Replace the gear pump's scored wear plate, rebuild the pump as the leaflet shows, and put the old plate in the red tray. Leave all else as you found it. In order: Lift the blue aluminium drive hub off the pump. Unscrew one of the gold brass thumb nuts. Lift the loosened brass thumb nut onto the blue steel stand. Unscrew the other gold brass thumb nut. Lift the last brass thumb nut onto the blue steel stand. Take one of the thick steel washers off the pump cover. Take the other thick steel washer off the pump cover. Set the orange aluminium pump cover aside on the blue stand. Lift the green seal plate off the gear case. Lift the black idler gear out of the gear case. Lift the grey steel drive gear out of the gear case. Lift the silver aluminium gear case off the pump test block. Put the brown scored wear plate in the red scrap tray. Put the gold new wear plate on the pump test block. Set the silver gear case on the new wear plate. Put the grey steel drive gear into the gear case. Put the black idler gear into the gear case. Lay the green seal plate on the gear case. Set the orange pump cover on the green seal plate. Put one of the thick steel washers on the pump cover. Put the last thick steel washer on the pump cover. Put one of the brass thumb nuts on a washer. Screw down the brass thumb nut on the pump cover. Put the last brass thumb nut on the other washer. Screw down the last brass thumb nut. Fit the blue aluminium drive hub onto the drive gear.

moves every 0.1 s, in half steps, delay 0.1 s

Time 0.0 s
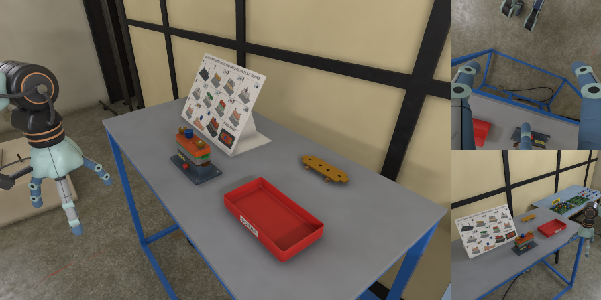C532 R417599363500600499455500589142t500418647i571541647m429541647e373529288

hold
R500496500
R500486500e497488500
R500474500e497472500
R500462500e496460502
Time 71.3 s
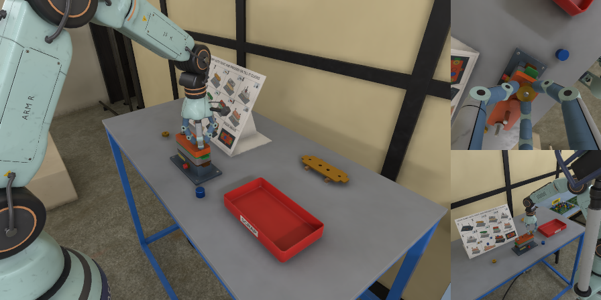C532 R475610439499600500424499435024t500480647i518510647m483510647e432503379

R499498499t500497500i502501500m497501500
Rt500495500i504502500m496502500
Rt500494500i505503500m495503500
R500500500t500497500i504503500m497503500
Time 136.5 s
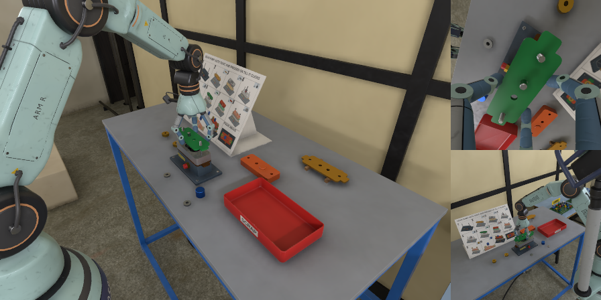C532 R470610453500600500583500556070t500454647i536522646m464521646e431506386

R500476500
hold
R500498500
hold
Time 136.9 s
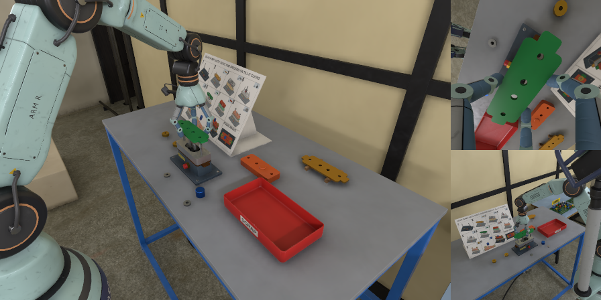C532 R470606453500600499583500556070t500454647i536522646m464521647e430506385

hold
R495494509
R488492521
R474494542
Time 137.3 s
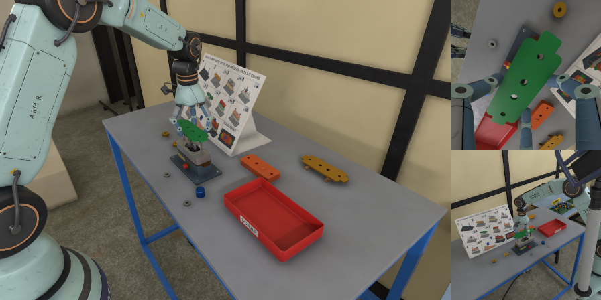C532 R469605455500600499583500556070t500454647i536522646m464521647e430506386

R462498563501500499500
R452500579
R447500587501500499500
R445500589
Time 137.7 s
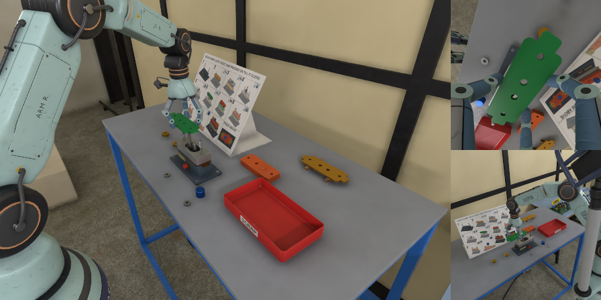C532 R459605471501600500583499556070t500454647i536522646m464521647e427511396

R447504587501500499500
R452522579
R459544569501500499500
R469570553
